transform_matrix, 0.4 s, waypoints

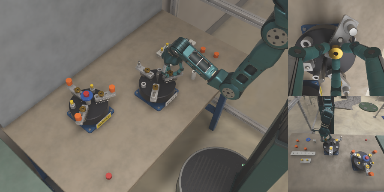R 456 -90 137, -1 0 -100, -72 70 1, 27, tips 0 -23 152, 18 11 152, -19 11 152. Camera 120 824 1221, 28 -53 -80, -88 -48 1
matrix: -0.698 -0.716 -0.006 0.456 -0.716 0.698 0.004 -0.090 0.001 0.007 -1.000 0.137; gripper: 0.027; thumb: 0.000 -0.023 0.152; index: 0.018 0.011 0.152; middle: -0.019 0.011 0.152

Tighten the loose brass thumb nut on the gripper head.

matrix: -0.529 -0.849 -0.003 0.455 -0.849 0.529 -0.004 -0.090 0.005 0.000 -1.000 0.138; gripper: 0.026; thumb: 0.000 -0.023 0.151; index: 0.018 0.010 0.152; middle: -0.018 0.011 0.152
